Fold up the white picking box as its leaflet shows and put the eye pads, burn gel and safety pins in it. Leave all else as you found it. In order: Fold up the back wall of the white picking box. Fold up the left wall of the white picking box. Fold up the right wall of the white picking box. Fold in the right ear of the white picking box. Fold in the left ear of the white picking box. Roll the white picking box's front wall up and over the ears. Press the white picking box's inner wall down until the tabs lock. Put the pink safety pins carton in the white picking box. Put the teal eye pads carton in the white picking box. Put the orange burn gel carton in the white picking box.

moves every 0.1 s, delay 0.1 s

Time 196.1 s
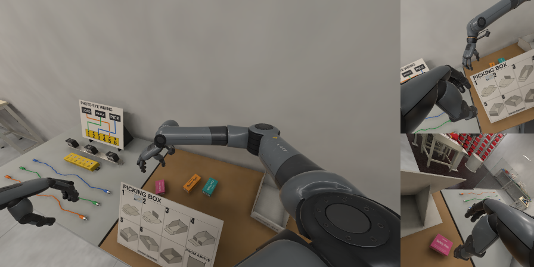C539 R446633353497600497403496476072t516502624i528591625m506591625r483591621e550571334 L402596293529595492470501405043t517483623i526424625m506424624r485423621e386533185

R503500501
R502500500 L502500501
hold
hold
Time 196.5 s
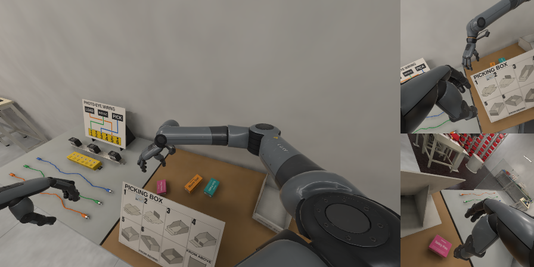C539 R446633353497600496403496476072t516502624i528591625m506591625r483591621e550571334 L402596293529595491469500405043t517483623i526424625m506424624r485423621e385532186

L499500499
hold
hold
hold
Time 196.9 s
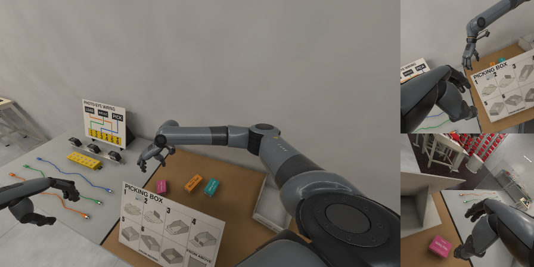C539 R446633353497600496403496476072t516502624i528591625m506591625r483591621e550571334 L402596293529595491469501405043t517483623i526424625m506424624r485423621e385532186

R500521502
R500543504
R499553504
R499553504
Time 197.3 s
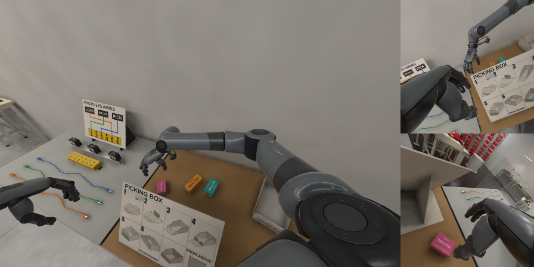C539 R445651354497600496403496476072t516502624i528591625m506591625r483591621e546578332 L402596293528595491469500405043t517483623i526424625m506424624r485423621e385532186

R499552503
R500546502e483518491
R500528500
hold
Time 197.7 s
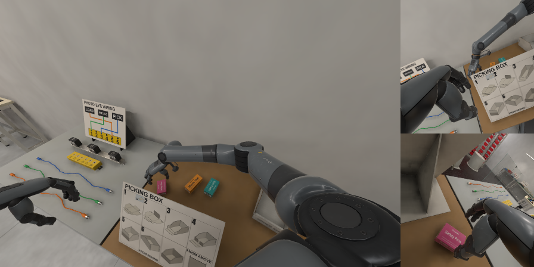C539 R445667355497600496403496476072t516502624i528591625m506591625r483591621e540586328 L402596293528595491469500405043t517483623i526424625m506424624r485423621e385532186

R500500500
hold
hold
R500500500500499500500
R500508500
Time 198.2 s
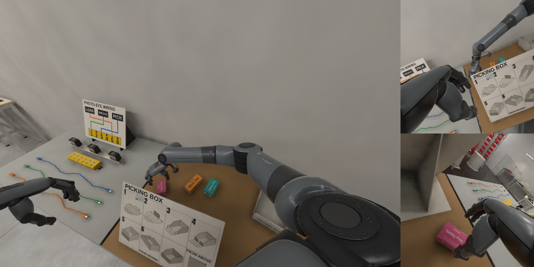C539 R445667355497600496403496476072t516502624i528591625m506591625r483591621e540586328 L402596293529595491469500405043t517483623i526424625m506424624r485423621e385532186

R499521499
R500529498
R500529499
R501526499
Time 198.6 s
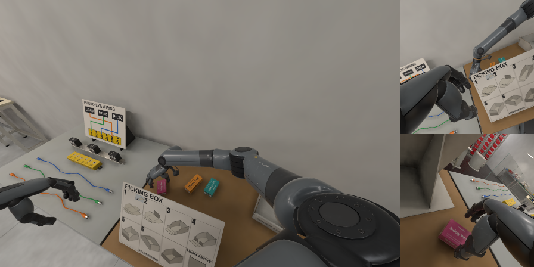C539 R445678355497600496403496475072t516502624i528591625m506591625r483591621e535591324 L402596293528595491469500405043t517483623i526424625m506424624r485423621e385532186

R501520499
R501512500
R500505500
hold
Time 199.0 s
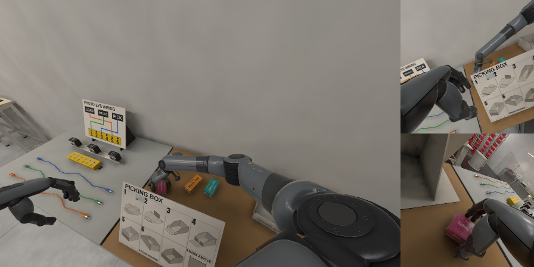C539 R445684354497600496403496475072t516502624i528591625m506591625r483591621e531593321 L402596293529595491469501405043t517483623i526424625m506424624r485423621e385532186

hold
Rt500504500i500498500m500495500r500495500
hold
Rt500504500i500498500m500495500r500495500
Rt500504500i500497500m500495500r500495500
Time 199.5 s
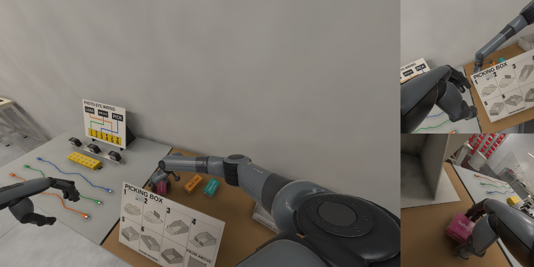C539 R445684354497600496403496475066t517506624i527589625m506586625r484586621e531593321 L402596293529595491469501405043t517483623i526424625m506424624r485423621e385532186

Rt500504500m500495500r500495500
Rt500504500m500495500r500495500
Rt500504500i500497500m500495500r500495500
Rt500504500m500495500r500495500
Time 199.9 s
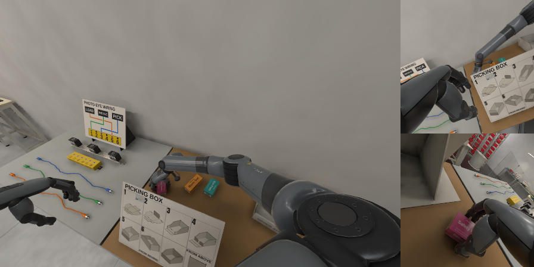C539 R445684354497600496403496475057t517510624i527587625m506580625r484580621e531593321 L402596293529595491469501405043t517483623i526424625m506424624r485423621e385532186

Rt500504500i500497500m500495500r500495500
Rt500504500i500497500m500495500r500495500
Rt500504500i500497500m500498500r500495500
Rt500499500i500497500m500500499r500498500
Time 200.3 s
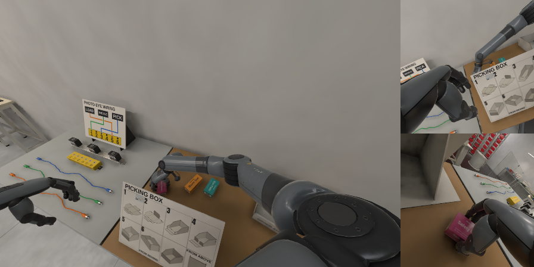C539 R445684354497600496403496475050t517513624i527583625m506576625r485575621e531593321 L402596293529595491469501405043t517483623i526424625m506424624r485423621e385532186

Ri500496500m500501500r500501500
R500498500i500495500
R500492500i500495500
R500485501i499494500
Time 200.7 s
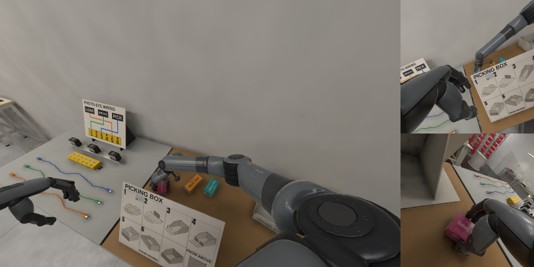C539 R445683354497600496403496475050t517511624i526578625m506577625r485576621e532593322 L402596293529595491469501405043t517483623i526424625m506424624r485423621e385532186

R501477501i499494500e514488511
R501468500t500503500i500498500m500499500
R501471500t500509499i500497499m500496499r500499500
R501486500t501514499i500494499m500494499r500498500
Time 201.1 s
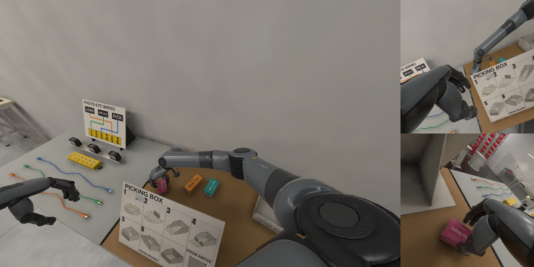C539 R445672355497600497403496475046t517513624i526573625m506577625r485576621e539587326 L402596293529595491469501405043t517483623i526424625m506424624r485423621e385532186

Rt500504500m500495500r500495500
Rt500504500m500496500r500495500
Rt500503500i500496500m500496500r500495500
Rt500504500m500495500r500495500
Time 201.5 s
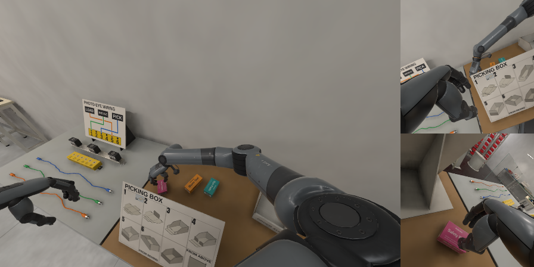C539 R446670355497600496403496475031t517521623i525567624m506570624r485571621e539587327 L402596293529595491469501405043t517483623i526424625m506424624r485423621e385532186

Rt500504500i500496500m500495500r500495500
Rt500504500i500496500m500495500r500495500
Rt500504500i500496500m500495500r500495500
Rt500504500i500496500m500495500r500495500
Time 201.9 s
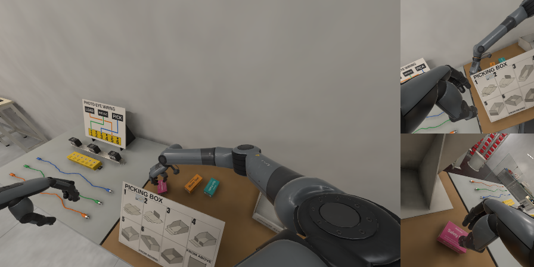C539 R446670355497600496403496475020t517526623i525562624m506564624r486565621e539587327 L402596293529595491469501405043t517483623i526424625m506424624r485423621e385532186

Rt500504500i500496500m500495500r500495500
Rt500504500i500496500m500495500r500495500
Rt500504500i500496500m500495500r500495500
Rt500504500i500496500m500495500r500495500
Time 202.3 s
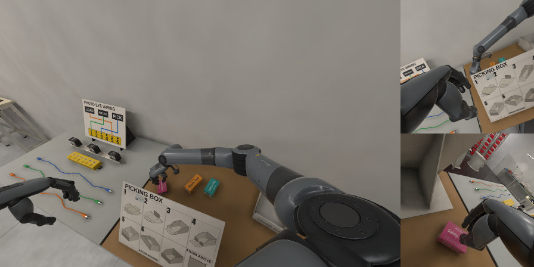C539 R446670355497600496403496475009t517532623i524557624m506557625r486558621e539587327 L402596293529595491469501405043t517483623i526424625m506424624r485423621e385532186

Rt500504500i500496500m500495500r500494500
Rt500504500i500495500m500495500r500495500
Rt499504500
Rt499498500i501507500m500508500r499508500
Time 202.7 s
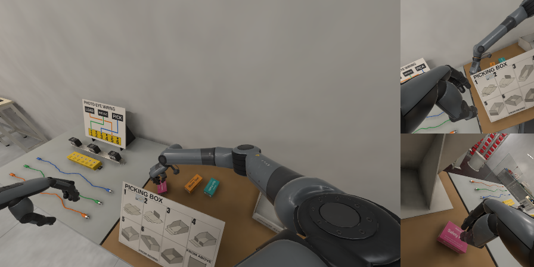C539 R446670355497600496403496475000t517536623i524553625m506552625r487552621e539587327 L402596293529595491469501405043t517483623i526424625m506424624r485423621e385532186

Rt500491500i501514500m500514500r499511500
Rt500485500i502519500m500514499r499515500
Rt500482500i502519500m500518500r499515500
Rt500482500i502518500m500519500r498518500
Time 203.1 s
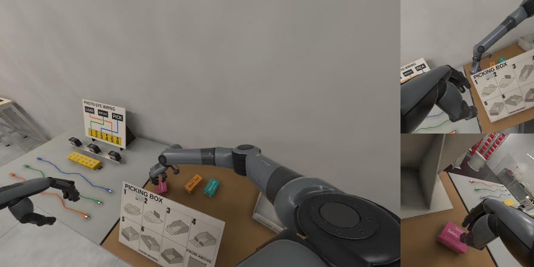C539 R446670355497600496403496475029t517523624i526570625m506568624r486568621e539587327 L402596293529595491469501405043t517483623i526424625m506424624r485423621e385532186

Rt500482500i502518500m500519501r498520500
Rt500485500i501515500m500516500r498518500
Rt500490500
hold
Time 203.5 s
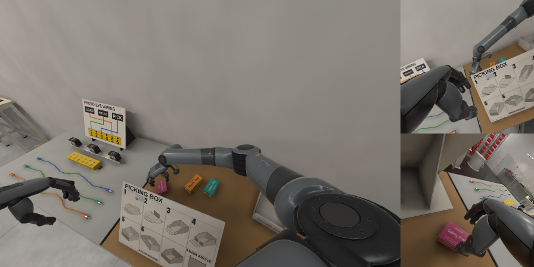C539 R446670355497600496403496475067t517505624i527589625m506588625r484588621e539587327 L402596293529595491469501405043t517483623i526424625m506424624r485423621e385532186

hold
R501504500500499500500
R503519501500497500500
R504530502500495500500
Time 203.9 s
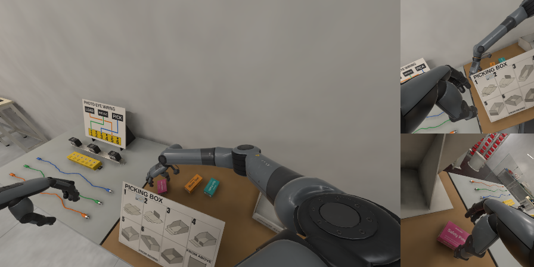C539 R446672355497600496403496474072t517502624i528591625m506591624r483591621e537589325 L402596293528595491469501405043t517483623i526424625m506424624r485423621e385532186

R503530501
R501522499
R500511499
hold
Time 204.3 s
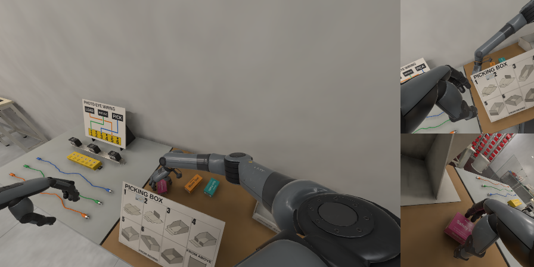C539 R447683355497600496405496470072t517502624i528591625m506591624r483591621e531593321 L402596293529595491469500405043t517483623i526424625m506424624r485423621e385532186

R501500500
Rt500503500i500496500m500496500r500497500
Rt500505500i500495500m500495500r500496500
Rm500495500r500496500
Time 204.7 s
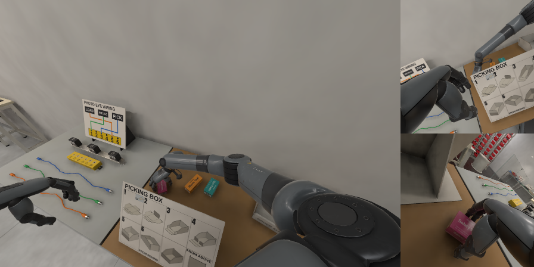C539 R447684355497600496404496471069t517503624i527589625m506589624r484590621e531593321 L402596293529595491469501405043t517483623i526424625m506424624r485423621e385532186

Rt500504500i500495500m500495500r500496500
Rt500504500i500495500m500495500r500496500
Rt500504500i500495500m500495500r500495500
Rt500504500i500495500m500495500r500495500
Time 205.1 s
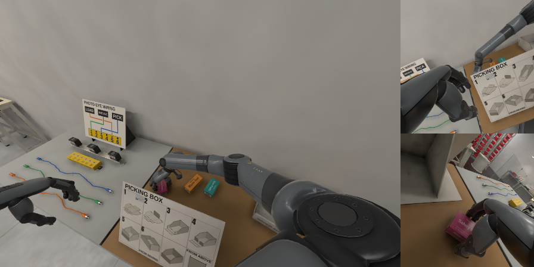C539 R447684355497600496404496471058t517508624i527583625m506583625r484585621e531593321 L402596293529595491469501405043t517483623i526424625m506424624r485423621e385532186

Rt500504500i500495500m500495500r500495500
Rt500504500i500495500m500495500r500495500
Rt500504500i500495500m500495500r500495500
Rt500499500i500495500m500495500r500495500
